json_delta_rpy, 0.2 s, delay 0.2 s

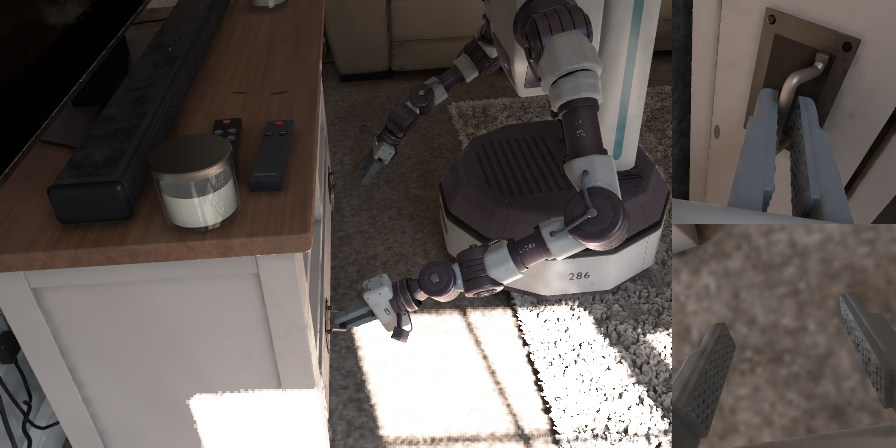R 474 -354 49, 57 -1 -82, -1 -100 0, 75. L 550 460 194, 91 0 -41, 41 0 91, 11. Camera 474 1398 1092, 5 -82 -57, -100 0 -8

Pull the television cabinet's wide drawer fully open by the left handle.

{"left": {"position": {"x": -0.1, "y": 0.1, "z": 0.0}}}
